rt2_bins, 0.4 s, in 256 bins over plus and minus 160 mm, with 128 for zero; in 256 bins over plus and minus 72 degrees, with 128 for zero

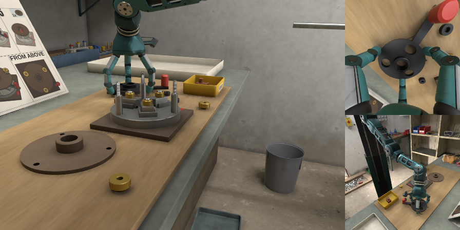R 622 115 33, 0 0 -100, -77 64 0, 104, tips 0 -61 153, 51 29 153, -52 30 152. Base. Camera 21 681 237, 58 -74 -34, -78 -62 2

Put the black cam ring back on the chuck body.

0 125 130 161 128 128 128 102 128 128 128 128 128 128 128 128 128 128 128 128
